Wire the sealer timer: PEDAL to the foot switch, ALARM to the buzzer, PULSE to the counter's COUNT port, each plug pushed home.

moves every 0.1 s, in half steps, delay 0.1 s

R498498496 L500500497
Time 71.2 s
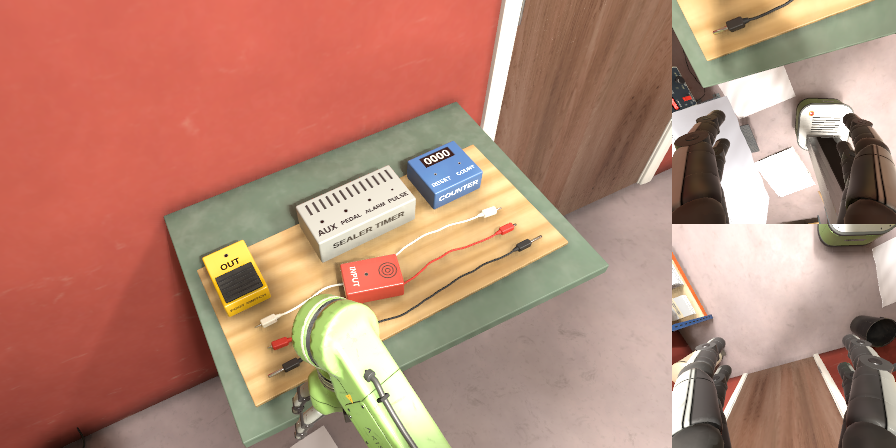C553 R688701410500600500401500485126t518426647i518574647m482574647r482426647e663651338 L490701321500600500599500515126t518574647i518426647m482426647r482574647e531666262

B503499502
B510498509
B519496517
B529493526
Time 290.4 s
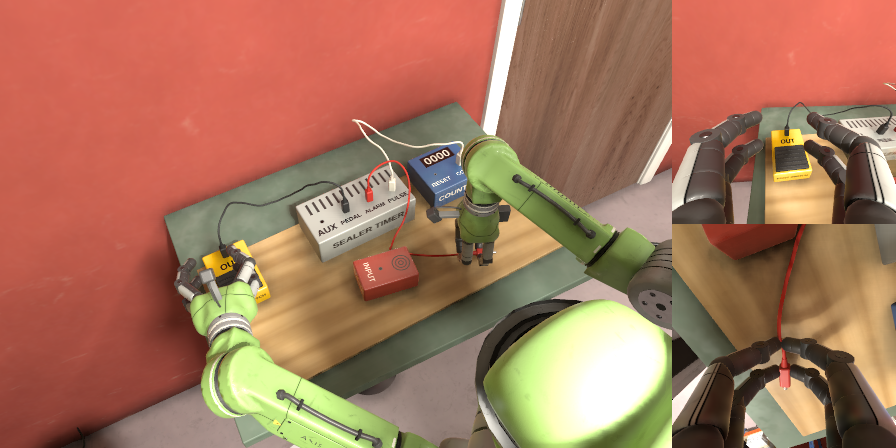C553 R547726404498600501500499600000t519491643i518505642m482512644r482489644e604672350 L438685375468532589594500534049t518533647i518468647m482467647r482532647e527684290

R477464490500502530500m500464478
R476470491501502531500
R476470494501502531500
R474472493501502531500r500535478
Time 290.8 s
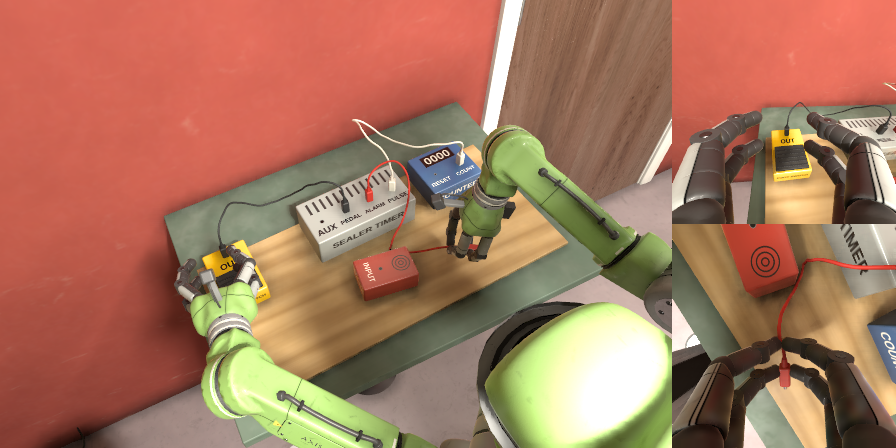C553 R541718402476597502502498600000t519491643i518505642m482512645r482489644e608672347 L438685374468532589594500534049t518533647i518468647m482467647r482532647e527684290

R474474490501502531500
R475472488503500532500
R476472491501500534500
R476476491500502533500
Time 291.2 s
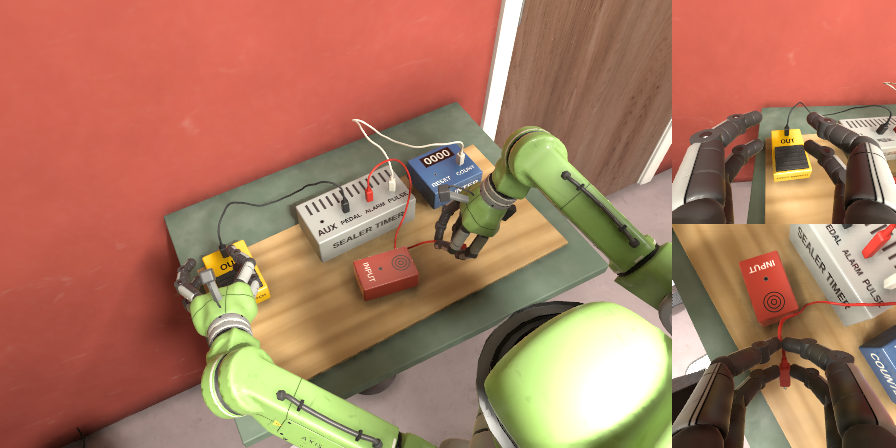C553 R534711400452587504503497600000t519491643i518505642m482512645r482489644e614675342 L438685374468532589594500534049t518533647i518468647m482467647r482532647e527684290

R474482493501502531500
R473486494503502532500
R471490493503502532500
R471490490501502531500
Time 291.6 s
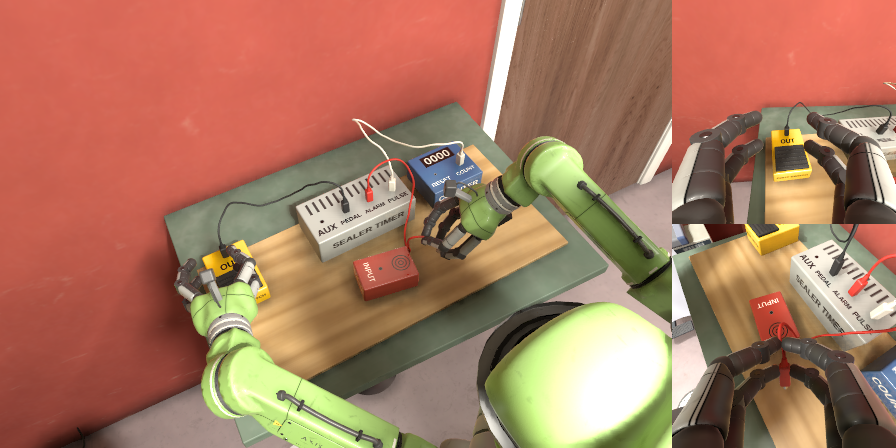C553 R528708399435576505505497600000t519491643i518505642m482512645r482489644e617678339 L438685374468532589594500534049t518533647i518468647m482467647r482532647e527684290

R471492487501502531500
R470492489501502534500
R470492491501502534500
R473492491503502532500
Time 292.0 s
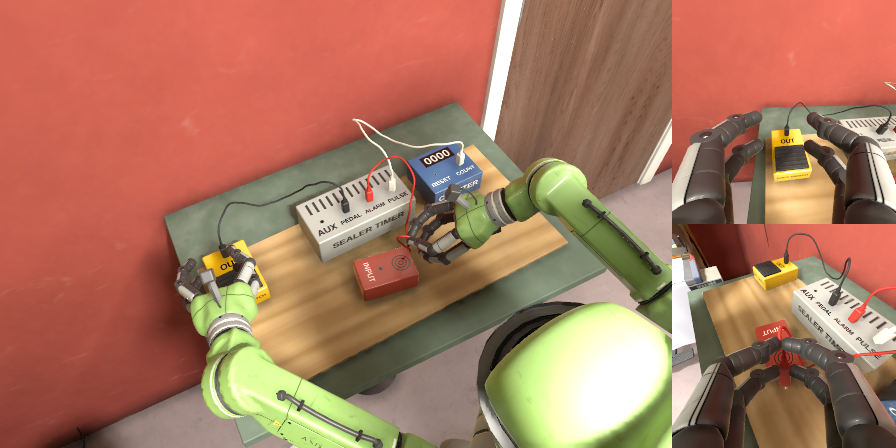C553 R520706397419559507507498600000t519491643i518505642m482512645r482489644e620681335 L438685374468532589594500534049t518533647i518468647m482467647r482532647e527684290

R473492491503500532500
R471492490503500532500
R471492490501502534500
R470492489500502533500
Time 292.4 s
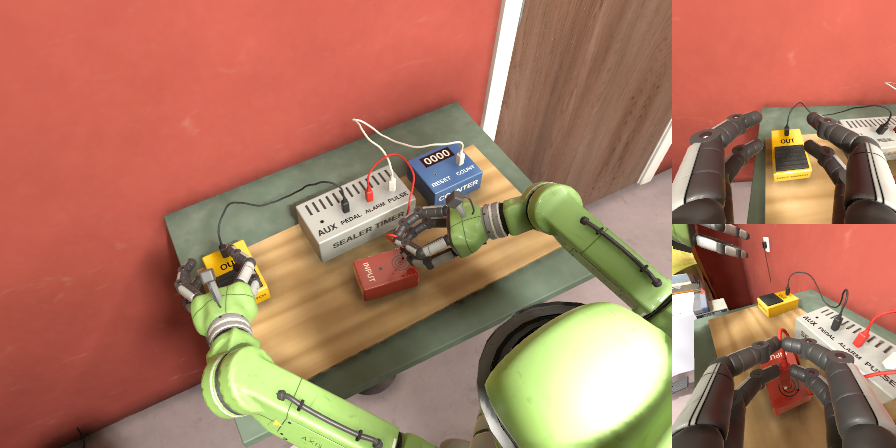C553 R514704396408539508508498600000t519491643i518505642m482512645r482489644e622685333 L438685375468532589594500534049t518533647i518468647m482467647r482532647e527684290

R468494490501502531500
R470508494503502532500
R476526497501502531500
R484530499501502523500
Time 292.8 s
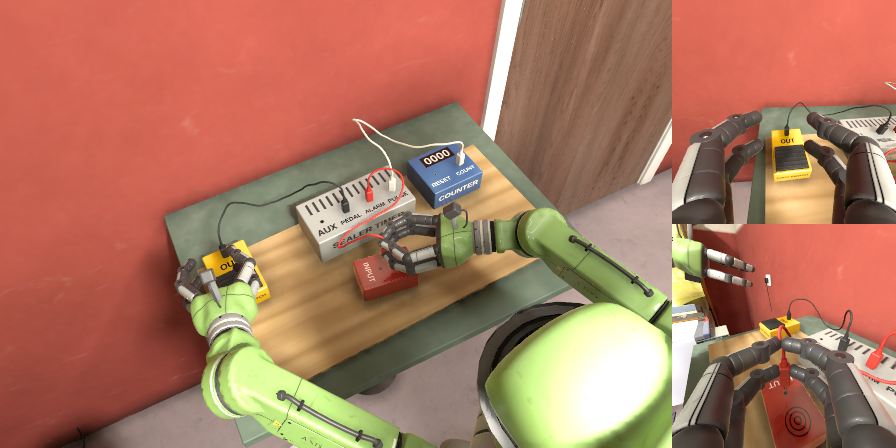C553 R506704394402516510510499599000t519491643i518505642m482512645r482489644e622690333 L438685374468532589594500534049t518533647i518468647m482467647r482532647e527684290

R492522500502502515500
R497512500
R501504499500500503500
hold
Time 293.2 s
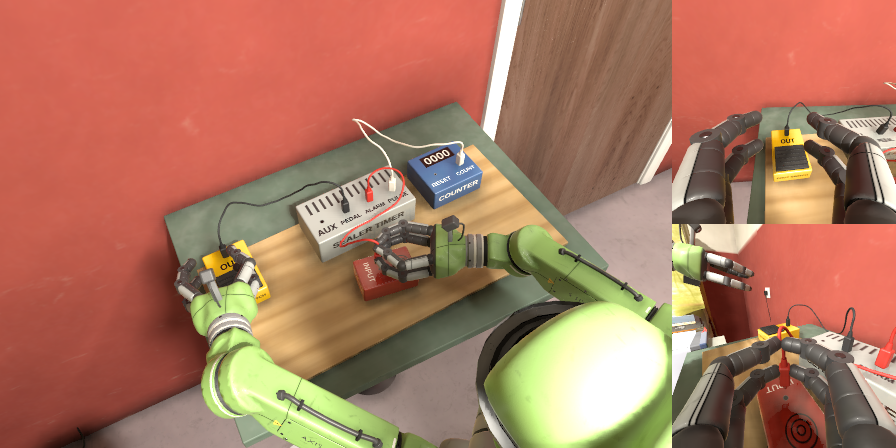C553 R504708395401507511511500599000t519491643i518505642m482512645r482489644e621694334 L438685375468532589594500534049t518533647i518468647m482467647r482532647e527684290

hold
hold
R503502497
R504506498
R504506498
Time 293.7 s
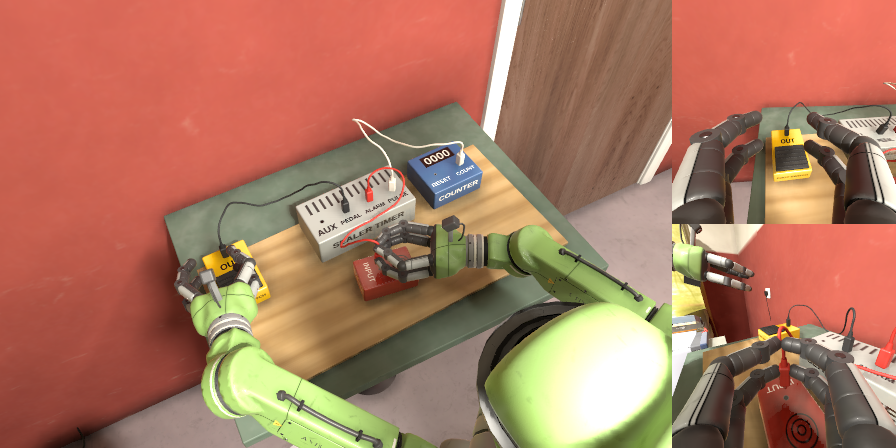C553 R504708394401507511511500599000t519491643i518505642m482512645r482489644e621694334 L438685374468532589594500534049t518533647i518468647m482467647r482532647e527684290

R503506500
R504506498
R504506498
R504504498
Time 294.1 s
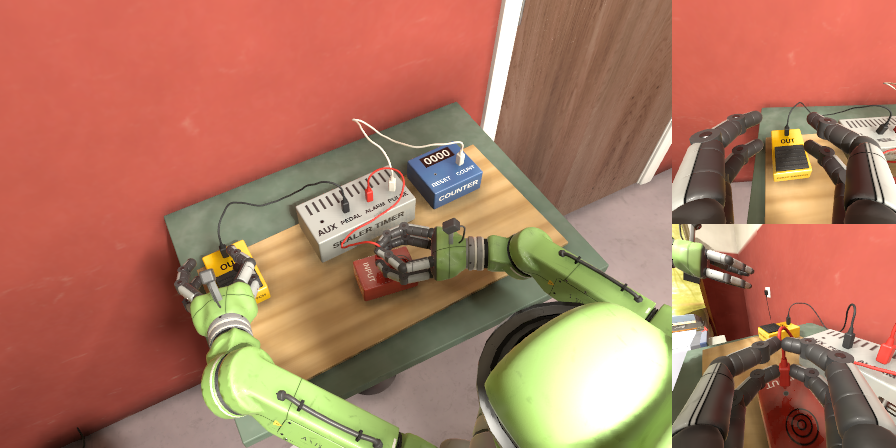C553 R505710394401507511511500599000t519491643i518505642m482512645r482489644e621694334 L438685374468532589594500534049t518533647i518468647m482467647r482532647e527684290

hold
hold
hold
R503498500
R504500501
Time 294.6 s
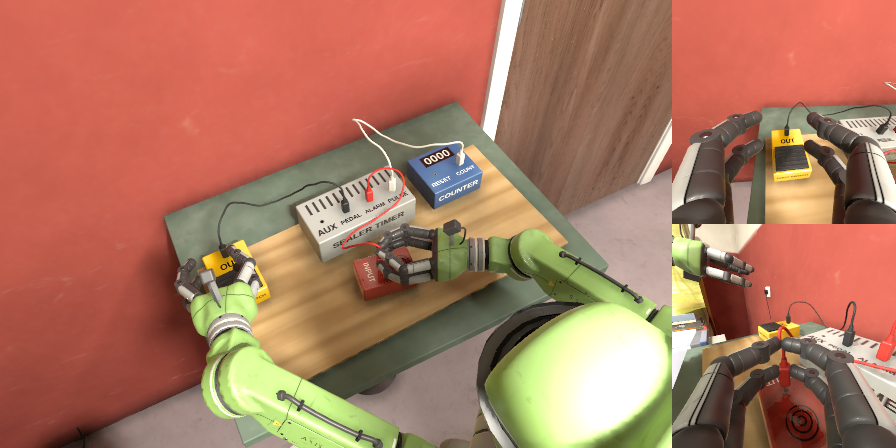C553 R505711394401507511511500599000t519491643i518505642m482512645r482489644e621694334 L438685374468532589594500534049t518533647i518468647m482467647r482532647e527684290

hold
R501502499
R501504499
R501504499
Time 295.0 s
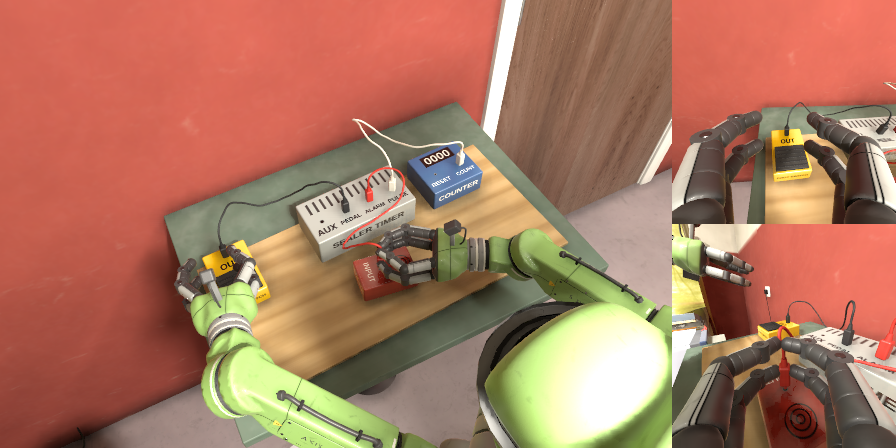C553 R505711395401507511511500599000t519491643i518505642m482512645r482489644e621695334 L438685374468532589594500534049t518533647i518468647m482467647r482532647e527684290

R501504499
R501504499
hold
hold
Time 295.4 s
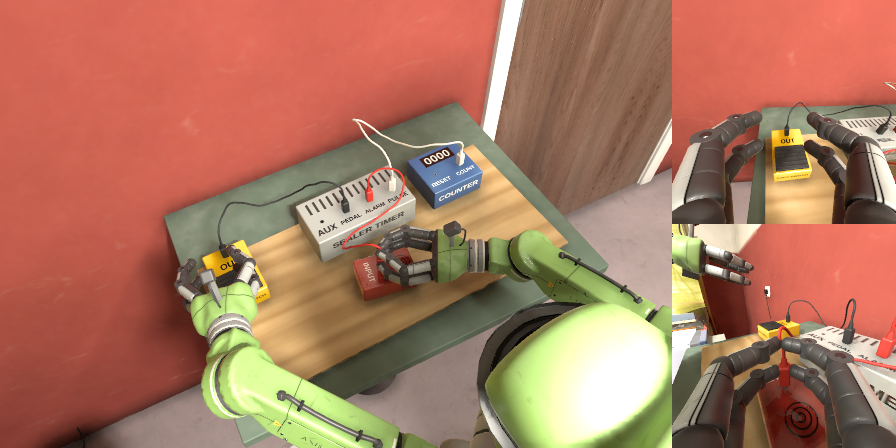C553 R505712395401506511511500599000t519491643i518505642m482512645r482489644e621695334 L438685374468532589594500534049t518533647i518468647m482467647r482532647e527684290

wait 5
R501504499
R501506499
R501508499
R501510499
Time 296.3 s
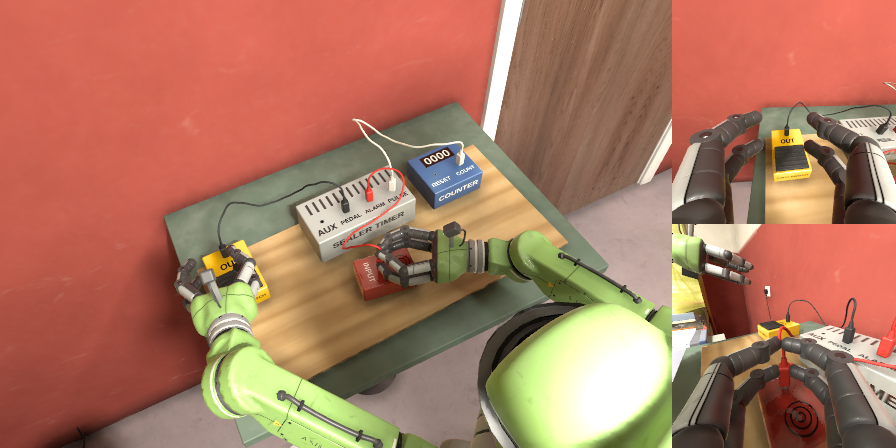C553 R505712395401506511511500599000t519491643i518505642m482512645r482489644e621695334 L438685374468532589594500534049t518533647i518468647m482467647r482532647e527684290

R501512499
R503512500
R503512500
hold
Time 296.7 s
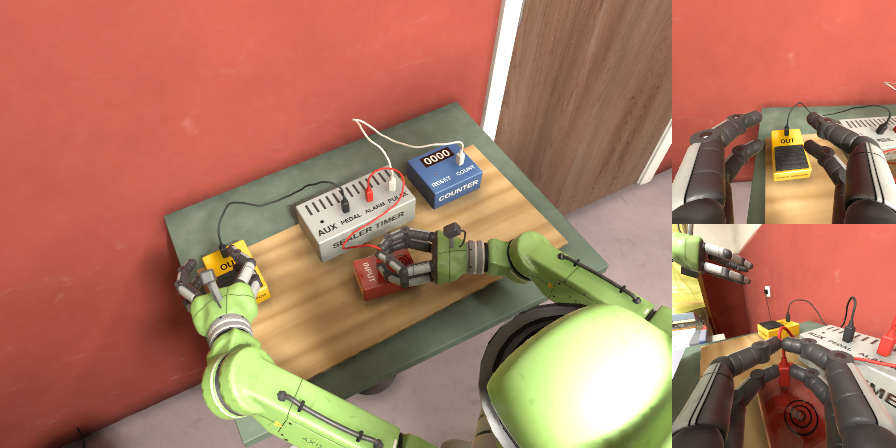C553 R505713395401506511511500599000t519491643i518505642m482512645r482489644e621695334 L438685374468532589594500534049t518533647i518468647m482467647r482532647e527684290

hold
R501512499
R501516499
R501518499
R501518499
R501514499
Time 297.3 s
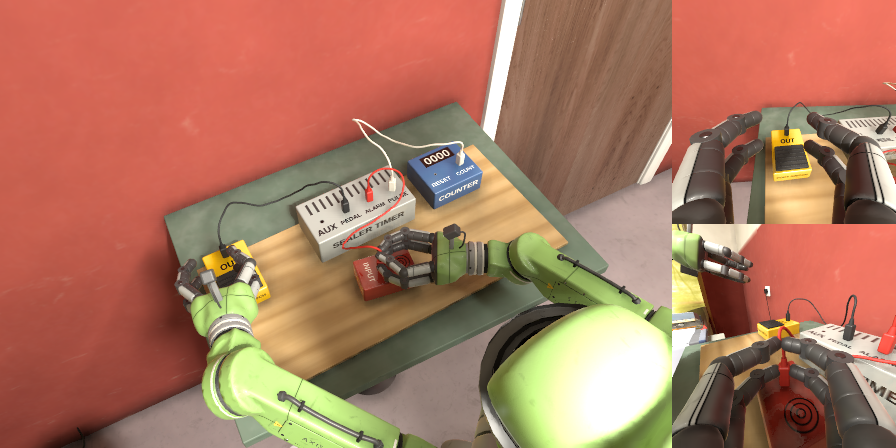C553 R505714395401506511511500599000t519491643i518505642m482512645r482489644e620695334 L438685374468532589594500534049t518533647i518468647m482467647r482532647e527684290

hold
hold
R501516499
R501518499
R503520500
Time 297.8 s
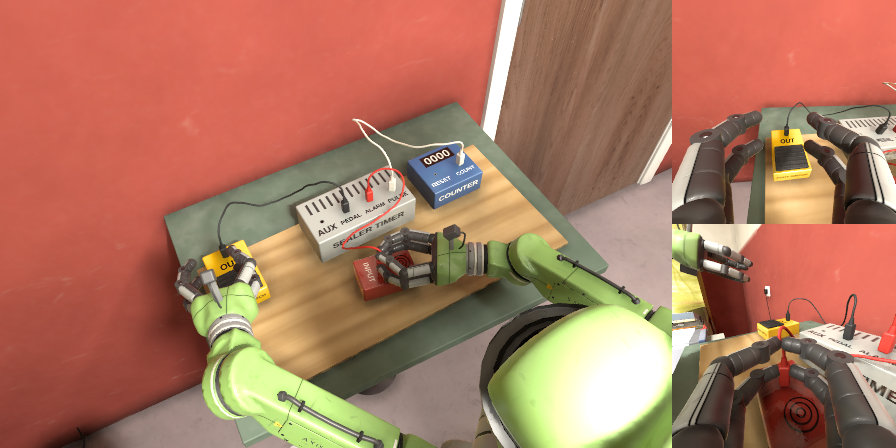C553 R505714395401505511511500599000t519491643i518505642m482512645r482489644e620695334 L438685374468532589594500534049t518533647i518468647m482467647r482532647e527684290

R503522500
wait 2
R503520500
R503516500
R503514500
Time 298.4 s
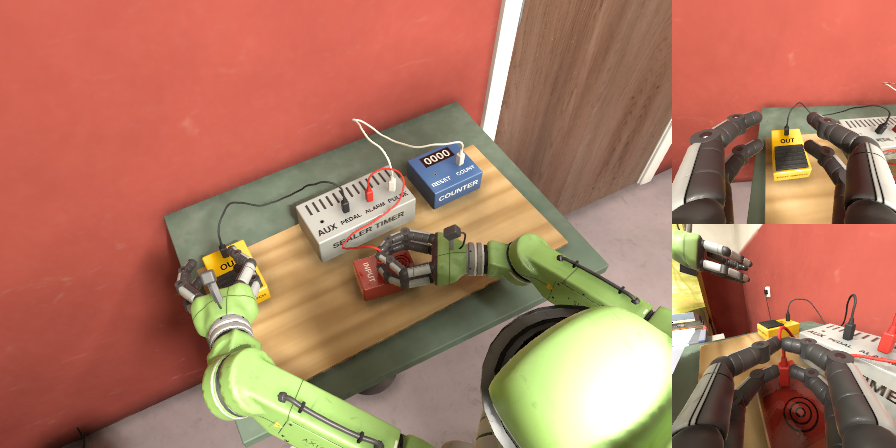C553 R505714395401505511511500599000t519491643i518505642m482511645r482488645e620695335 L438685374468532589594500534049t518533647i518468647m482467647r482532647e527684290

R501510501
R500506500
R501504499
R501504499
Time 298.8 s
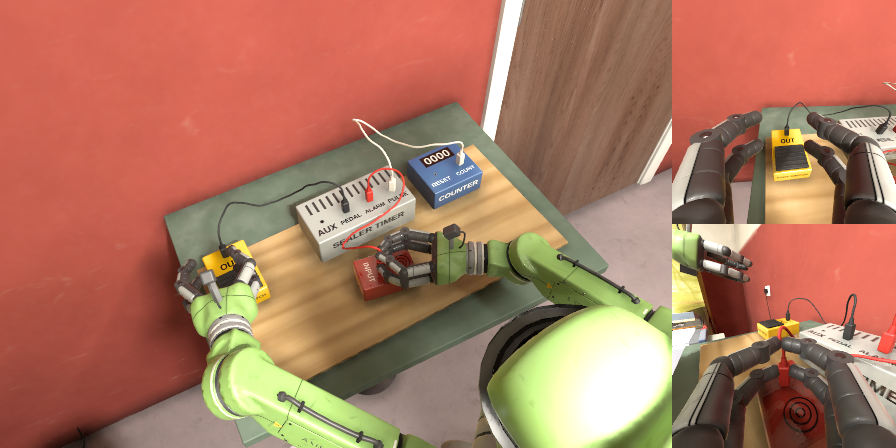C553 R505714395401506511511500599000t519491643i518505642m482511645r482488645e621695334 L438685374468532589594500534049t518533647i518468647m482467647r482532647e527684290

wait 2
R501502499
R501500499
R503498497
R503496497
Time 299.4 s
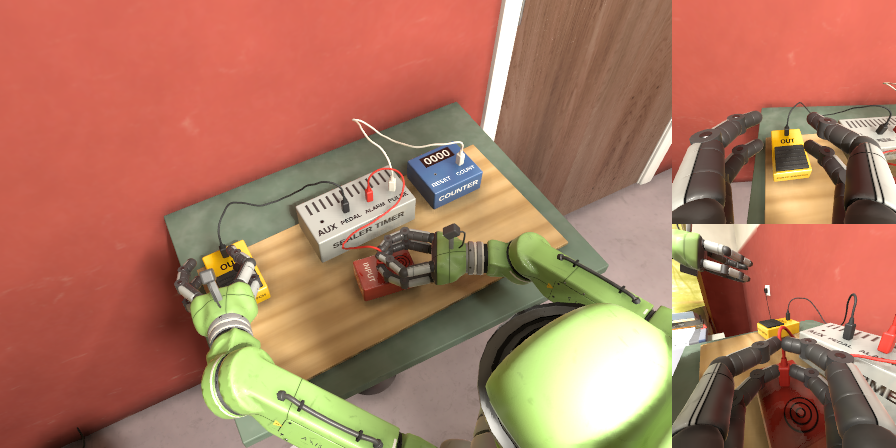C553 R505714395401506511511500599000t519491643i518505642m482512645r482488645e621695334 L438685374468532589594500534049t518533647i518468647m482467647r482532647e527684290

hold
hold
hold
hold
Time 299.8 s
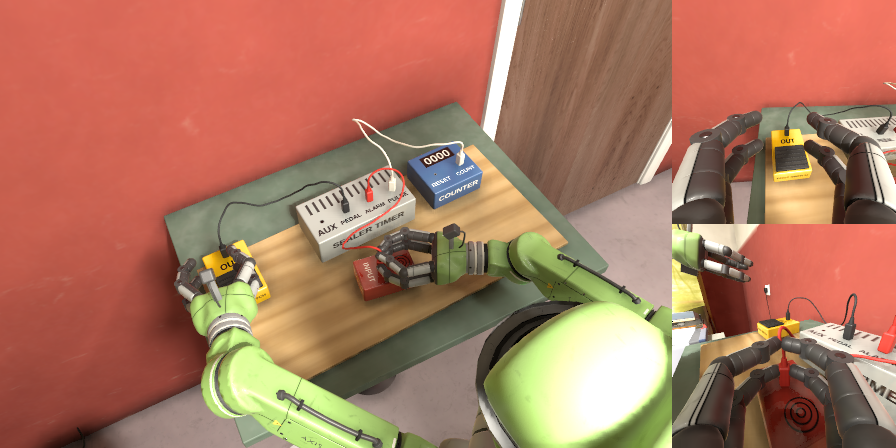C553 R505714395401507511511500599000t519491643i518505642m482512645r482489645e621695334 L438685375468532589594500534049t518533647i518468647m482467647r482532647e527684290

R501496499
R501494499
hold
R501492501
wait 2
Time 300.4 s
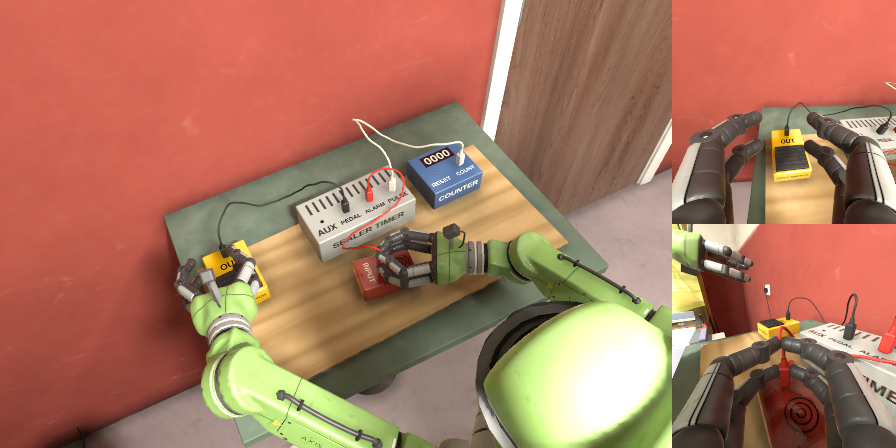C553 R505714395401507511511500599000t519491643i518505642m482512645r482489645e621695334 L438685375468532589594500534049t518533647i518468647m482467647r482532647e527684290

hold
R503498497
R503502497
R504504498
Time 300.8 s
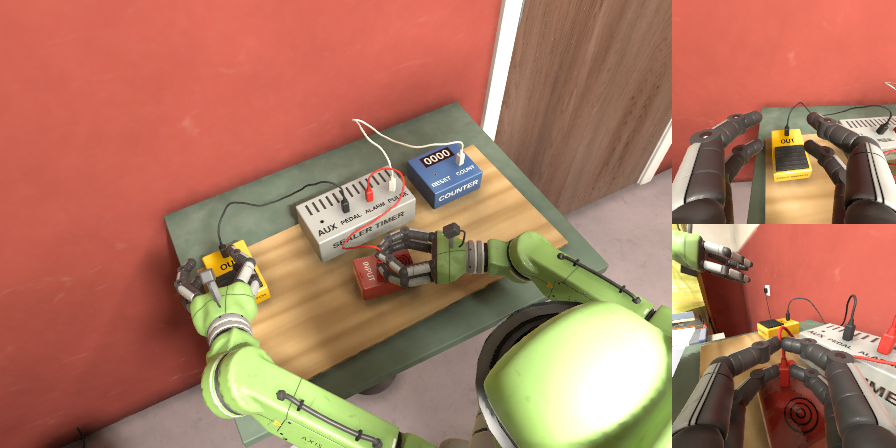C553 R505714395401507511511500599000t519491643i518505642m482512645r482488645e621695334 L438685375468532589594500534049t518533647i518468647m482467647r482532647e527684290

R503504500
hold
Rm500465478r500535478
Rt500514493i500482490m500474486r500526486
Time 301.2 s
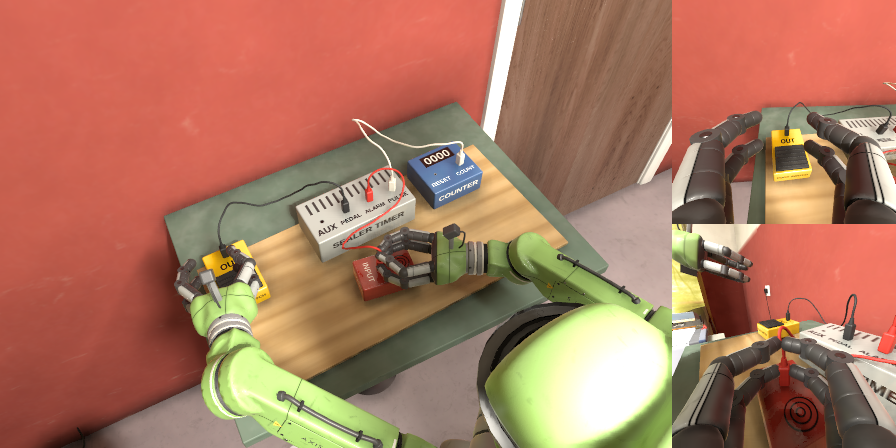C553 R505714395401506511511500599000t519491643i518505642m482512645r482488645e621695334 L438685374468532589594500534049t518533647i518468647m482467647r482532647e527684290

Rt500499500i500501500m500494497r500506497
Rt500488503i500515505m500508502r500492502
Rt500486503i500518505m500511502r500490502
Rt500488502i500518504m500512502r500490502
Rt500496501i500507501m500506501r500494501
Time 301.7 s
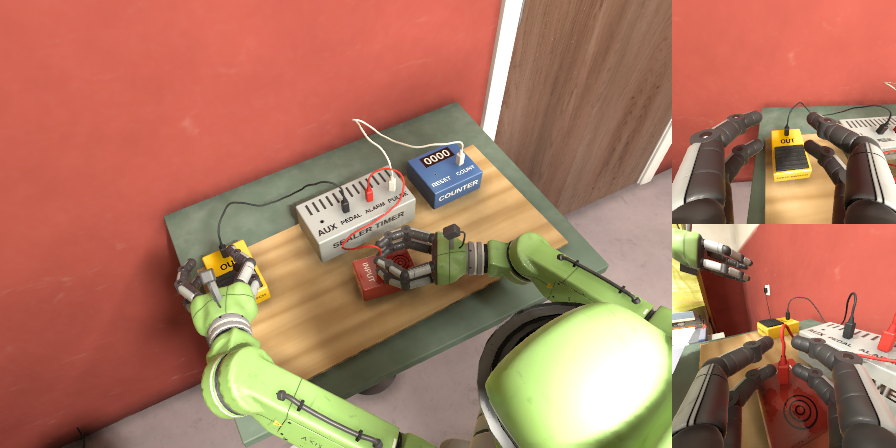C553 R505714395401507511511500599028t519478647i518521647m482521647r482479647e621695334 L438685375468532589594500534049t518533647i518468647m482467647r482532647e527684290

Ri500501500m500501500r500498500
Rt500501500
Rr500501500
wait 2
R514496499
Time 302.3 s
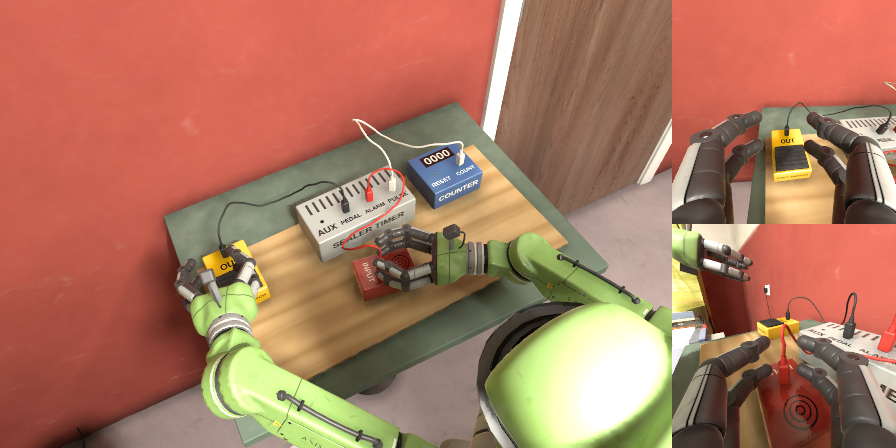C553 R505714395401507511511500599029t519478647i518523647m482522647r482478647e621695334 L438685374468532589594500534049t518533647i518468647m482467647r482532647e527684290

R527490497t500499500i500501500m500501500r500499500
R542486493
R552482494500500497500t500498500i500502500m500502500r500497500
R552472496500496489500t500498500i500502500m500502500
